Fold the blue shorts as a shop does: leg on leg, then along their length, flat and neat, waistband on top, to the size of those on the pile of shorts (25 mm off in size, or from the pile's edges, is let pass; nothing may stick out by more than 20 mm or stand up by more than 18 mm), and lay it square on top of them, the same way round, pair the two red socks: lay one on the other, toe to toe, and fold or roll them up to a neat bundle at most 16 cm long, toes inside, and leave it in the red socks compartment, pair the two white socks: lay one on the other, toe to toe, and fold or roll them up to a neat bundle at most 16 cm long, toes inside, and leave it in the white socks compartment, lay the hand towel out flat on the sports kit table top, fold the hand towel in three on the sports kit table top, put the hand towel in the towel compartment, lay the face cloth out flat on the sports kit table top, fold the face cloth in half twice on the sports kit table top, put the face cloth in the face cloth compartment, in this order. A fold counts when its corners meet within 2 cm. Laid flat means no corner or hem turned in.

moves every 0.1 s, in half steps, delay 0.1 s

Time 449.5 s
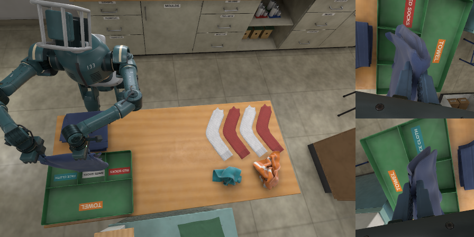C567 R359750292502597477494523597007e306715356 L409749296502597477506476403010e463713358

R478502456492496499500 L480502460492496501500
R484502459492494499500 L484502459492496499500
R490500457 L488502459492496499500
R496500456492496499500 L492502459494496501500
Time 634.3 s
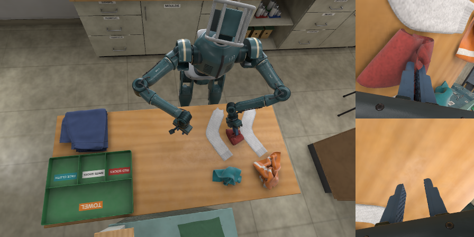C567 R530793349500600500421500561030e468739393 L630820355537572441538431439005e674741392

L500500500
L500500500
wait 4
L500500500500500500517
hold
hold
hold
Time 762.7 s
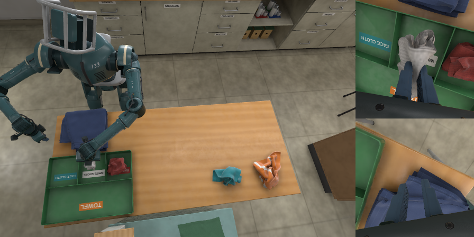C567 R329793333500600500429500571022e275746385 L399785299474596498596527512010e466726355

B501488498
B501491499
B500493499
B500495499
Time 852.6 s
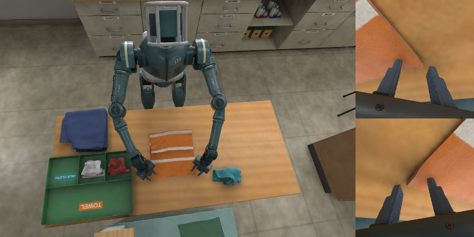C567 R487827282537588471562500579040e437758364 L556826289472589463579499438040e580754380

L500502498498498500500
L500500500
L500500500500500500500
L500500500
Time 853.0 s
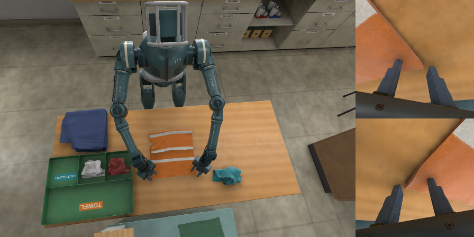C567 R488828282537588471562500579040e438758364 L555828288472588462579499439040e579755380

hold
hold
R500502498 L500502500
R502504498 L498506498
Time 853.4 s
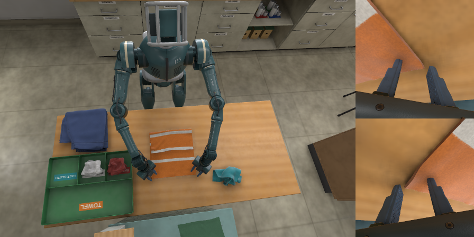C567 R488828282537588471562500579040e438758364 L555827288472589463579499439040e579755380

R504506499 L496506498
R502506498 L498506498
R500506498 L498508498
hold
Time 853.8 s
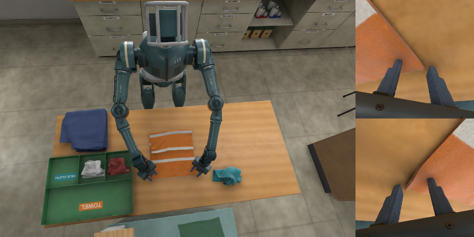C567 R488828281537588471562500578040e440758364 L555828288472588463579499439040e577756379

R500508498
hold
hold
R502508500500500502460 L498506500500500500460
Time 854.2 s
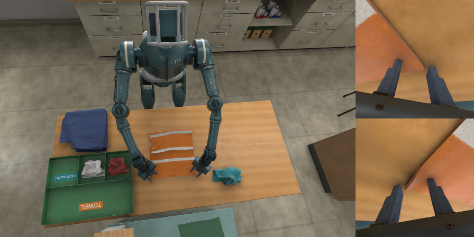C567 R488829281537588471562500579040e440759364 L555828288472588463579499439040e576756379

R504508502 L496506501
R507508507 L491506505
R505508509 L493506505
R505508509 L493508505
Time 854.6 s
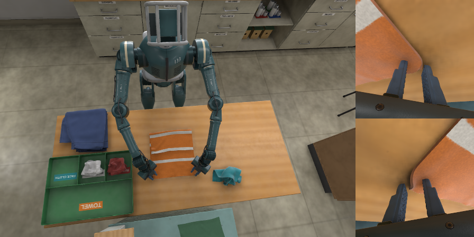C567 R489829282537588471562500579026e440759364 L554828288471588463579500439025e577756379

R503508508 L493508505
R503510506 L493508507
R503510506 L493508507
L496510503
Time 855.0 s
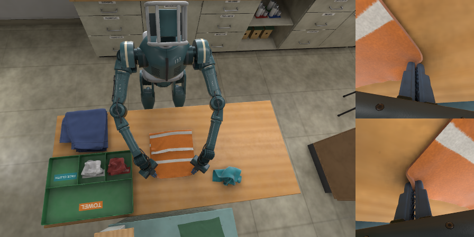C567 R491829283537588470562501578004e437758364 L552828289472588462579499439003e580755380

hold
hold
hold
R499498504502496502500 L499496506500504498500
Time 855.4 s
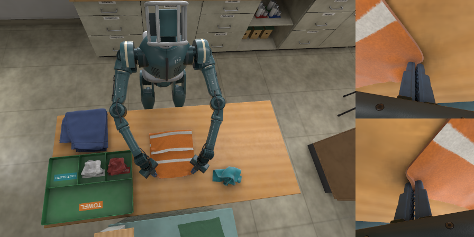C567 R491828284537588470562501578004e437758364 L552828290472588462579499439003e580755380

R501484508499492504500 L499484510501510496500
R501468510498486504500 L498468512501514494500
R500454514498484504500 L498456516501516494500
R498450518497482506500 L499454520501520494500
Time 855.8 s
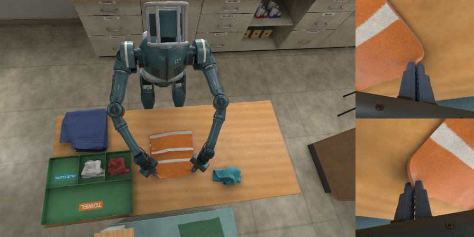C567 R491824286537589472556503583004e434756364 L551824292472589464574496433003e584751380

R499452520497478506500 L501456522499522494500
R499456524497476506500 L499456526499524494500
R499458526497474506500 L498456530499524494500
R496458530497474506500 L496458532499526494500
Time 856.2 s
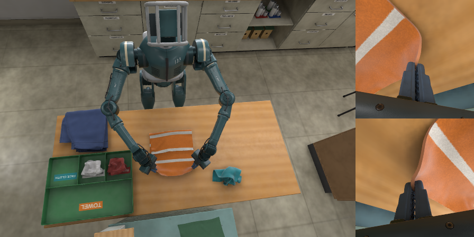C567 R491814290537590476542507590004e427751364 L551814297471590468562493422003e591745382

R496460532497474506500 L496462534499526496500
R495468536498474504500 L493468535499526496500
R497474540498474504500 L493472537497526496500
R496478544496472503500 L495476542497528496500
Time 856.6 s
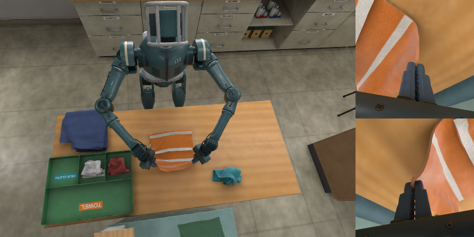C567 R490806298538590480524511596004e421746365 L550806304469591472546489412003e598739385

R494478548496472503500 L496478548496528498500
R494480548496472501500 L494482550496528498500
R496484548496472501500 L494486550496528498500
R496492548494472501500 L494492548494528497500
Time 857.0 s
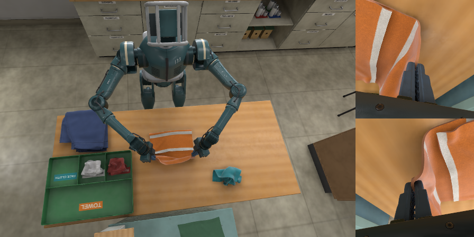C567 R490802308540591485504515599004e413744367 L549802314466591476528485405003e605736390

R496498548494472499500 L496498548494528497500
R496504548492472499500 L496504550494528499500e527494524
R498508546492474499500e472502517 L498510550492526501500
R498512546492474499500e474502517 L498512550492526501500
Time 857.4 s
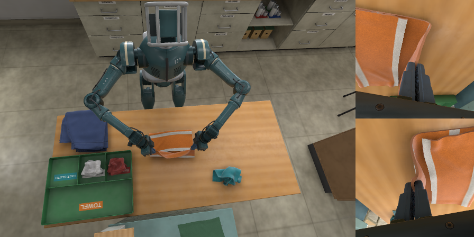C567 R489802318542590488485520597004e407744370 L548802324463590478508480402003e611735395

R498514544492474497500e476506517 L496514550492526499500
R496518546492474497500e476510517 L494516548492526499500
R496516544490474497500e476506517 L494516546490526501500
R496520546490476497500 L496520546490524501500
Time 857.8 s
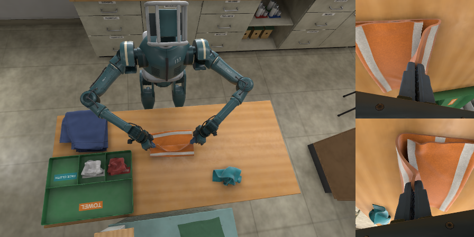C567 R488804328546588491467527591003e401745374 L547805335459589480489473404003e616735400

R494524546490476497500 L498524546490522503500
R494526546490476497500 L498526544490522503500
R494528544491476495500 L496524544490524503500
R497530542491478495500 L495528542490524501500
